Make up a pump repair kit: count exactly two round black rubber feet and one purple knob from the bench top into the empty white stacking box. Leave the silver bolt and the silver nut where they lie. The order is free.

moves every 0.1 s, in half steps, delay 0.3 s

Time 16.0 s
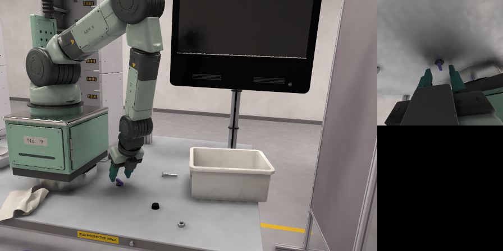C514 R447602466469587539422500437044e470471428

hold
hold
R500500500500500500460
R500500500500500500460
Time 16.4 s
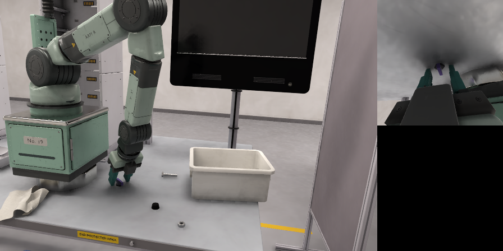C514 R446606467469587539422500437044e472476426

R500500500500500500460
hold
R500500500500500500470
hold
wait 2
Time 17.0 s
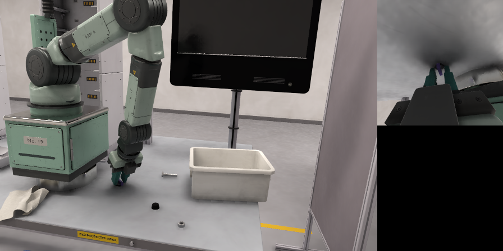C514 R446606467469587539422500437015e472476426

R502498499
R504484495
R509468492500498500500
R521456492498494501500
R537448491497488499500
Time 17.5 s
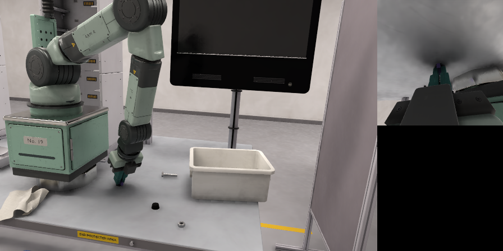C514 R447606467469587539422500437007e472476426

R557446493498480497500
R574446494498474497500e489448573
R584450500495468496500e493460572
R591454503495466496500
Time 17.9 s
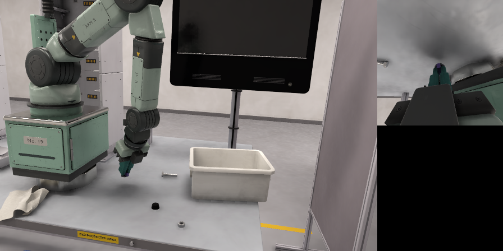C514 R451597465467587536425500434007e469465434

R591460503497466495500
R593460502497464495500
R594462503497464495500
R595464502496466493500
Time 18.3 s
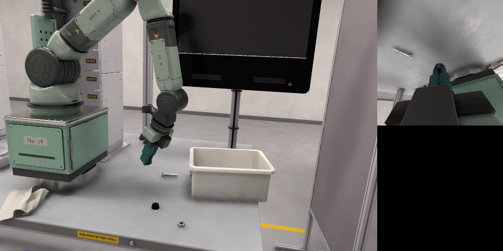C514 R472584465463589525445500417007e467455450

R595468502498466492500
R596472504499466494500
R589480504499468494500
R579488503499472494500
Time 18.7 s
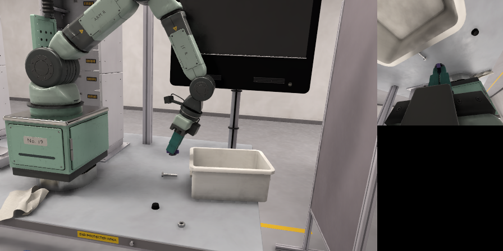C514 R493576465462592512469499405007e468455458

R569496502500476496500
R558500502500480496500
R542506503500486496500
R527510502501492497500
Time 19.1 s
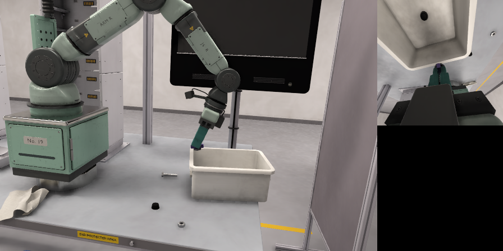C514 R509572465464593503489499401006e473460462

R512510500
hold
R500500500
hold
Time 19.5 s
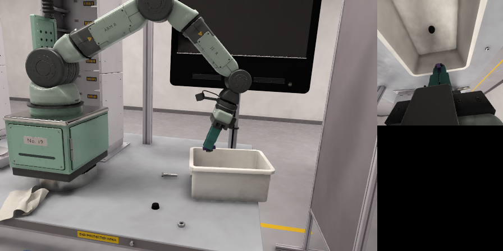C514 R520573466466594499501500400006e477466463

R500502500500498500500
R501518497
R500538493
R498558489
R498572492502502499500
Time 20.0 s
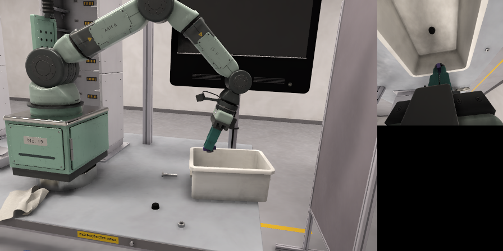C514 R520574466466594499502500400006e477466463

R494580494
R491582496
R493570500
R496558500
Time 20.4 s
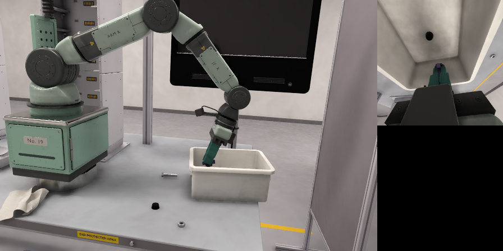C514 R519588464466594500501500400006e481474462

R500540500
R500528500
R500514500
hold
